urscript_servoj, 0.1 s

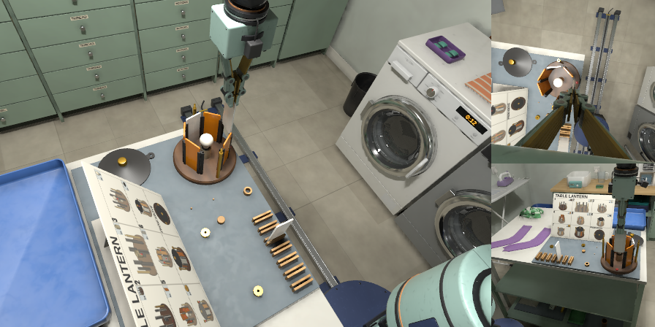R joints 66 37 92 0 51 -156, 362 -749 1081, 0 0 -100, -100 0 0, 2. Torso joints 155. Camera 712 -229 1686, -38 -43 -82, -87 48 15
servoj([1.1540, 0.6399, 1.6047, 0.0018, 0.8968, -2.7266])
rq_move(251)
set_torso([0.155])

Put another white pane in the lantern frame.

servoj([1.1539, 0.6473, 1.6107, 0.0015, 0.8822, -2.7264])
rq_move(255)
